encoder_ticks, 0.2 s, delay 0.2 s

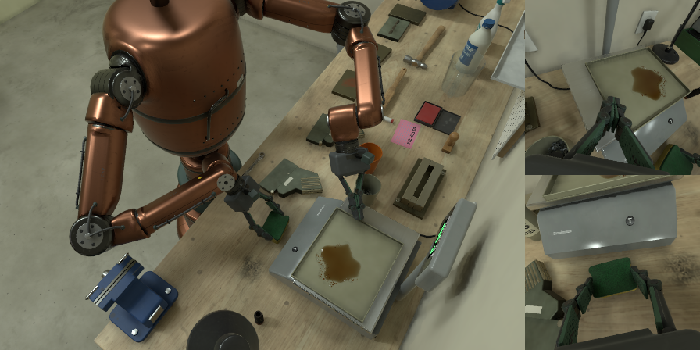R joints 25 58 -40 131 -151 75 55, 474 -194 931, 61 10 -78, 16 -99 0, 79. L joints 78 36 -73 81 -115 44 28, 690 -80 1045, 52 -46 -72, -66 -75 0, 0. Torso joints 496. Camera 777 -617 1979, -34 44 -83, 83 56 -4
2328,2710,1596,3543,328,2906,2677,79,2935,2459,1213,2973,742,2550,2362,0,496

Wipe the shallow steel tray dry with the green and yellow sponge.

2328,2709,1595,3541,328,2906,2676,77,2930,2435,1207,2970,738,2547,2352,0,496
